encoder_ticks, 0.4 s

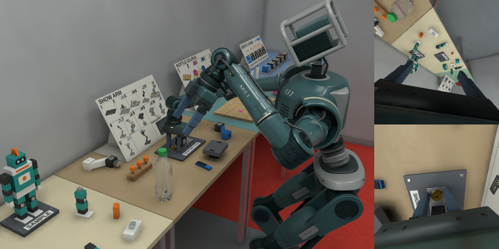R joints 78 13 -84 57 -103 86 -34, 584 -85 35, 2 0 -100, 98 -21 2, 36. L joints 120 74 -77 103 79 -107 47, 441 443 405, 52 24 -82, -42 91 0, 110. Torso joints 275. Base. Camera 245 1434 861, 16 -89 -42, -98 -18 0
2931,2192,1097,2692,877,3021,1658,36,3417,2889,1168,3225,2952,830,2585,110,275,0,0,2048

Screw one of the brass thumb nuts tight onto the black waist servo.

2946,2191,1067,2687,904,3009,1075,37,3417,2889,1168,3225,2952,830,2585,110,275,0,0,2048
